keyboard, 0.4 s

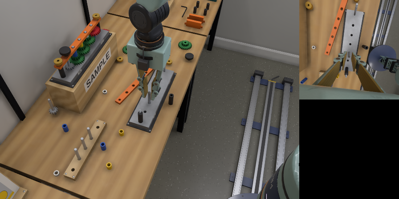R 0 793 670, 0 100 0, 94 0 -35, 22. Camera 878, 0 78 62, 100 0 0

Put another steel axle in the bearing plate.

> a11 r43 s10 z7
